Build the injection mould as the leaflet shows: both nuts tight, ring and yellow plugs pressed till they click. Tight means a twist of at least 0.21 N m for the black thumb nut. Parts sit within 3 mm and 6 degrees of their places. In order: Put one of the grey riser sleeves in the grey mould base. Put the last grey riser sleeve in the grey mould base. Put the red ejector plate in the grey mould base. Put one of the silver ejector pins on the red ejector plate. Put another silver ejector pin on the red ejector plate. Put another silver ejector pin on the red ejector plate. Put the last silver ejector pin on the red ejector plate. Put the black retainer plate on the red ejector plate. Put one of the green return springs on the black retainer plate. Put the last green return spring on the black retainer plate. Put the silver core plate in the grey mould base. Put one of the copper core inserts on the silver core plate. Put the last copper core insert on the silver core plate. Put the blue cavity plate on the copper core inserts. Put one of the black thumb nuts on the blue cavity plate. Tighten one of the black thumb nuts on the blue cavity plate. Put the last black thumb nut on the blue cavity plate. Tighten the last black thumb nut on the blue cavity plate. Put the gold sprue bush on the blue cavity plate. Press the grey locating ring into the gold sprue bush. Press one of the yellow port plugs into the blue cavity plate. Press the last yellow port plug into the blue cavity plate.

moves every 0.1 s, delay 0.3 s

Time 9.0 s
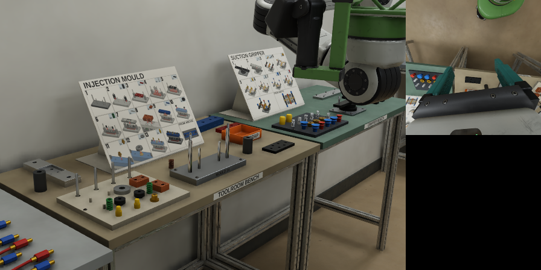C517 R633569636500600500460500408094e554524617

hold
R500498500
R500492500e500492500
R500484500e500484500
R500478500e500479500
R500474500e501477500
R500474500e501476500
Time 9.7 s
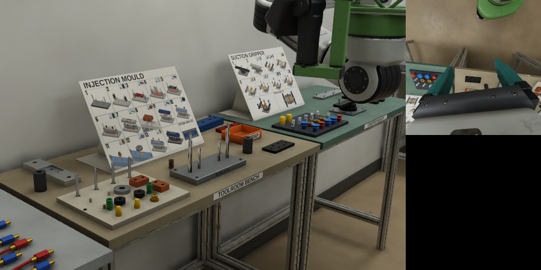C517 R633567636500600500460500408094e554523617

R501476499e500477500
R500478499e500478500
R500478500e500478500
R500477500e500477500
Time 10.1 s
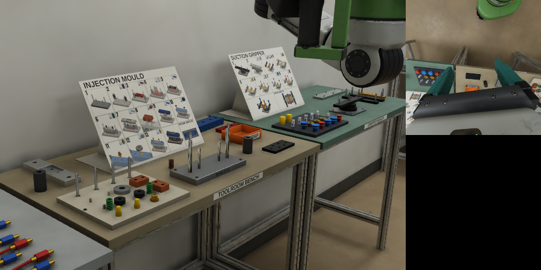C517 R633556636500600500460500408094e554513617

R500478500e500478500
R500479500e500479500
R500483500e500481500
R501489500e500486501
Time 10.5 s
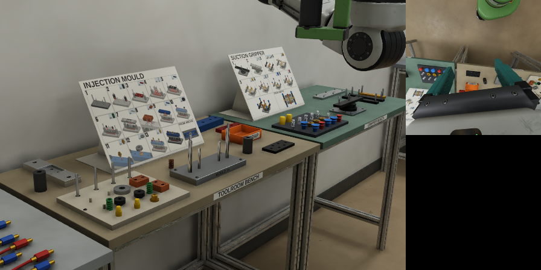C517 R633546636500600500460500408094e554503617

hold
hold
hold
hold
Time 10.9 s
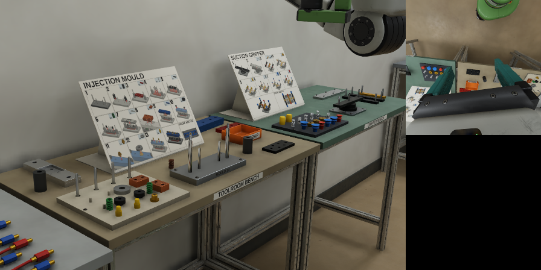C517 R633540636500600500460500408094e554495617

hold
R489506503500507500460
R477513506500514500460
R464521510500521500460
R457526513500527500500
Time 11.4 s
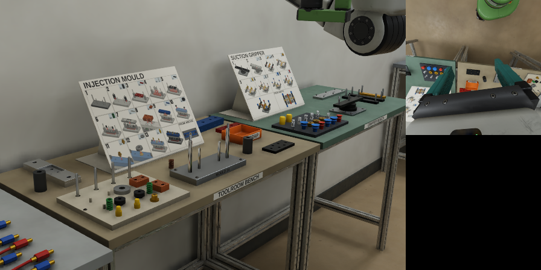C517 R633540636500600500460500408094e554495617

R452529514500529500500e467532479
R452529514500530500464e469517473
R452529514500530501500e472509471
R452529514501530501500e475516473
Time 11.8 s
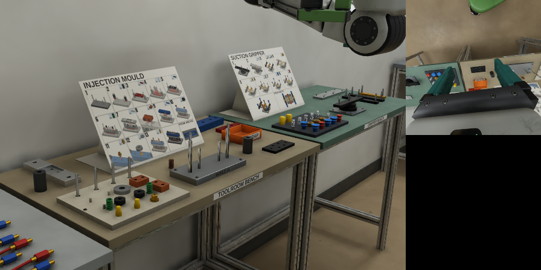C517 R619549640500600500435500424088e543506613

R452528514501530500500e478523475
R451528514500530500500e481522476
R452529514500531501500
R452529514500531501500
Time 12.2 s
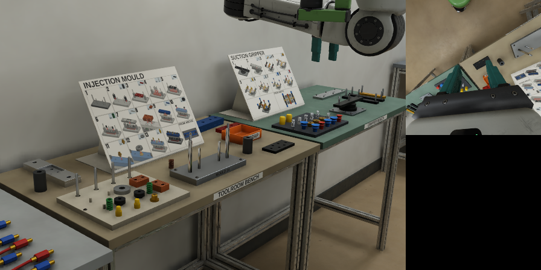C517 R598562646500600500408500460052e530514601

R452529514500530500500
R452529514501530500500e491514483
R452529514501530500500
R453528514501530501500
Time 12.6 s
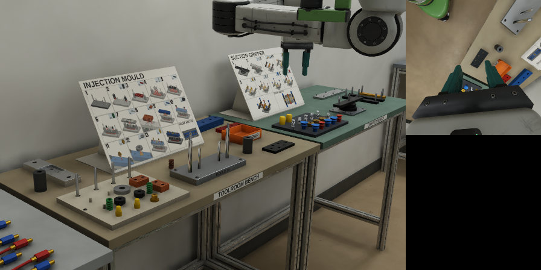C517 R577574653500600500400500504052e523524591

R458529512500527501500
R464529511500523500500
R478527507500515500500
R491522503501506501500
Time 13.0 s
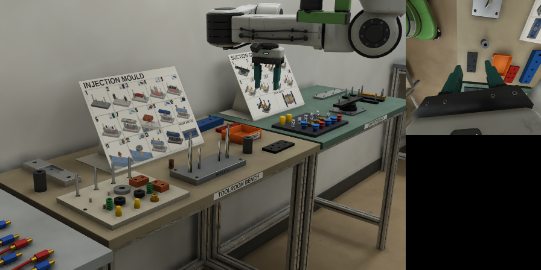C517 R556587659500600500412500547052e519531585

R499512501501502501500
R500504500
hold
hold
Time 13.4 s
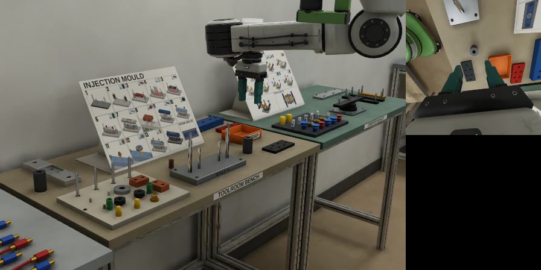C517 R546599662500600500425500566052e520538584

hold
hold
R501499500
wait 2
R500499500
hold
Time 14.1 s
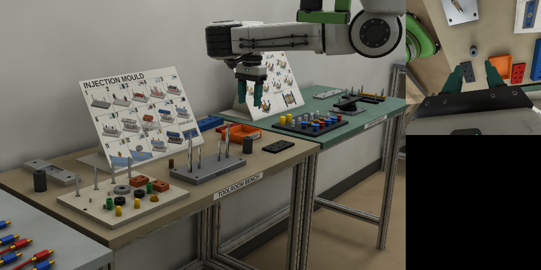C517 R546600662500600500425500566052e520538584

hold
R500514500
R500531500
R501547501
R501553501
R501546500e507524499
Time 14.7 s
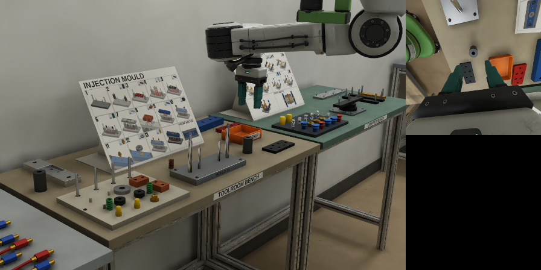C517 R546604662500600500425500566052e520539584

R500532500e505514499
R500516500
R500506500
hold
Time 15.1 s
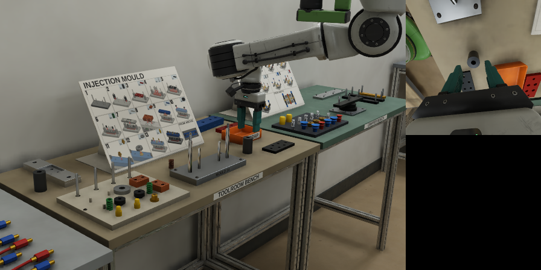C517 R546624662500600500425500566052e523551584

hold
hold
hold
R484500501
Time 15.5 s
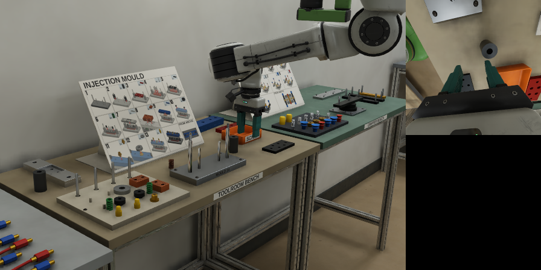C517 R546627662500600500425500566052e523553584

R469500503
R465501504
R471502504
R483511502
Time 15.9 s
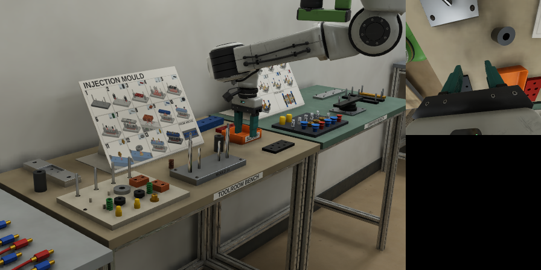C517 R541627663500600500425500566052e523553584

R494519500500500500471e503506501
R500516500
R500516499
R500516499
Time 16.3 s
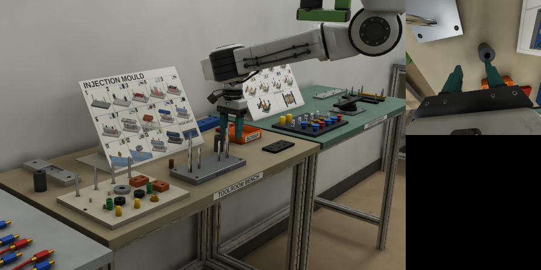C517 R531629664500600500425500566051e523554584

hold
hold
hold
hold
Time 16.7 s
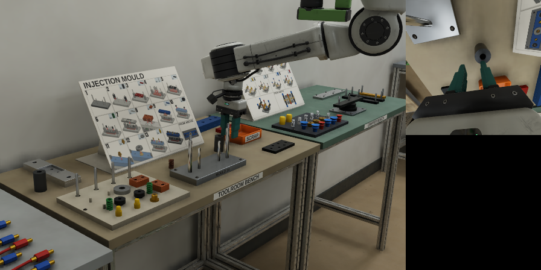C517 R530630666497600502425496566029e523553584

hold
R504517494497500496528
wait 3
R504516495
hold
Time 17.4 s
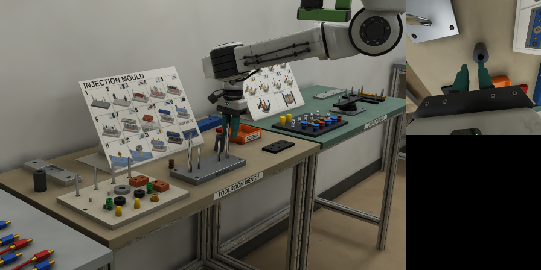C517 R530629666497600503425496566024e523553584

hold
hold
R500511498
R500503498
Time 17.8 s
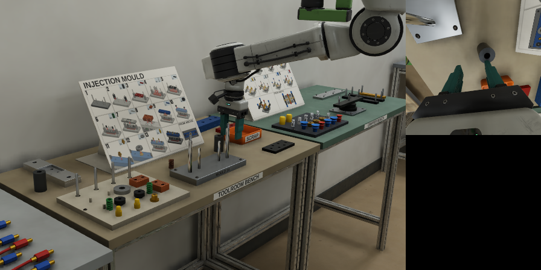C517 R531630664498600501425497566051e523553584

R500494499
R500483500
R500479500
R501488500
R501500500
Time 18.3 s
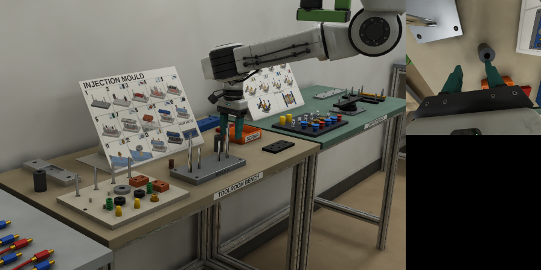C517 R531629664499600500425499566052e523553584

R500509500
R500511500
hold
hold
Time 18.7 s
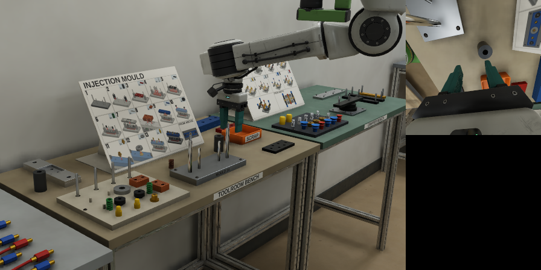C517 R531624664500600500425500566052e522551583

R500501499
hold
hold
hold
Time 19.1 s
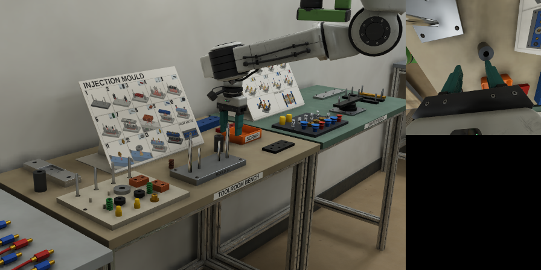C517 R531627664500600500425500566052e523552584

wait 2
R490501501
R479501503
R476501503e500496503
R480503503
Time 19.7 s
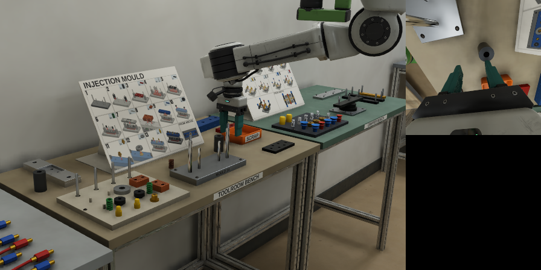C517 R531627664500600500425500566052e523553583

R488512501
R496519500500500501471
R500516500
R500507500
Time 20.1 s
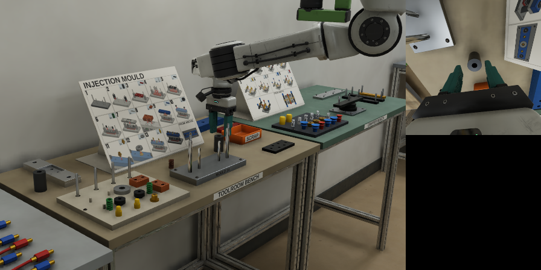C517 R522629665501600500425501566052e523552585

R500501500501500500500
hold
hold
hold
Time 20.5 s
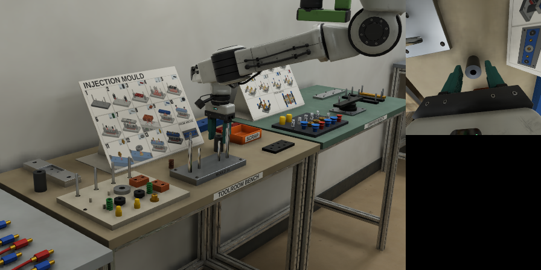C517 R521634665500600500425500566050e525555585

hold
hold
R501487499500500500490
R504473497
R510460488e487480486
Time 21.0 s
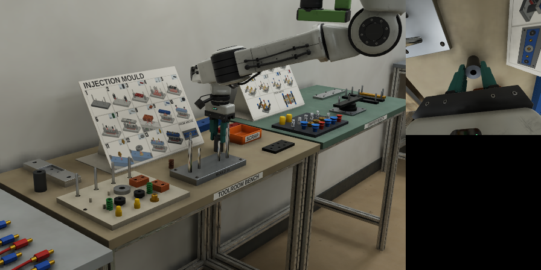C517 R521634665500600500425500567034e524555585

R518455478e484477478
R519453470e483476471
R516453466e484476468
R509452464e486476467
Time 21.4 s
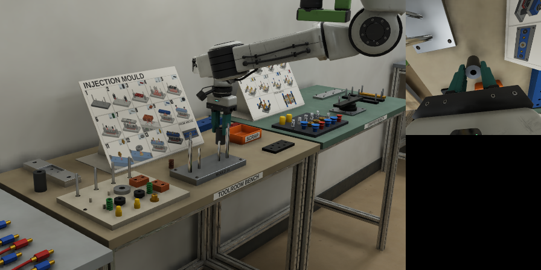C517 R523624663500600501425500567034e521551582

R503453463e488476465
R497458465
R493465469
R492481477
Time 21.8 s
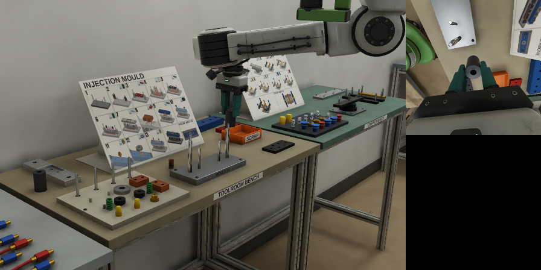C517 R530604649500600501425499567034e514540568

R494497485
R497511493
R499517498
R500512500
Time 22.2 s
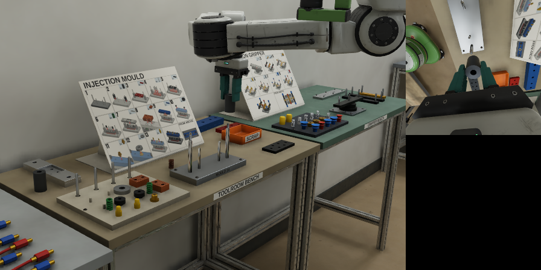C517 R527591636500600501425499567034e511533555

R500503500
hold
hold
R500506500
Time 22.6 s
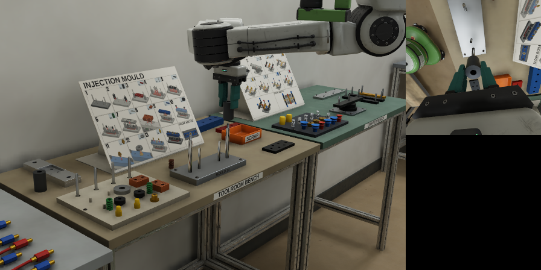C517 R527596634500600500425500567034e511537553

R500512500e500503499
R500514500
R500512500
R501513500
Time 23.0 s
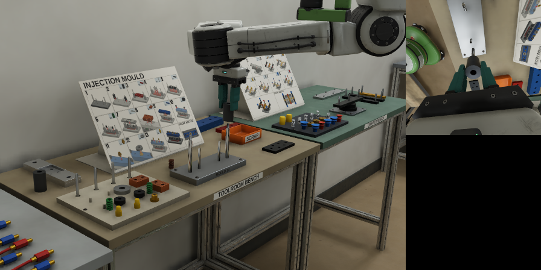C517 R526598634500600500425500567034e512538553

R501516500
R500521500
R500527500
R500530500
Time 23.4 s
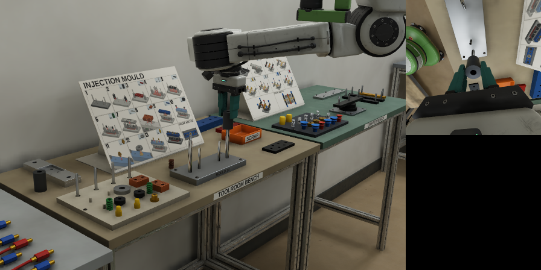C517 R526605634500600500425500567034e512540553

R500530500e504515502
R500529500e504513502
R500527500e504513502
R500521499e503511501
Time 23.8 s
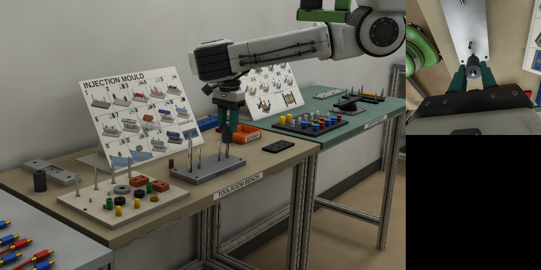C517 R526617635500600500425500566034e513547553

R500514500e502507501
R500506500
hold
hold
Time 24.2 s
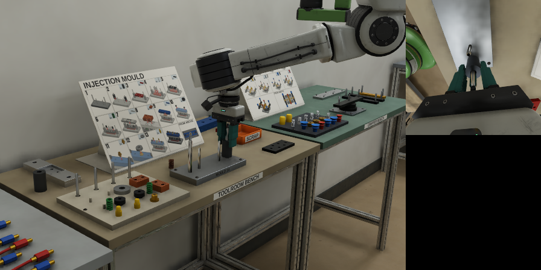C517 R526628634500600500425500567034e515553554

R500501500500500500510
hold
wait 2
R501500500
hold
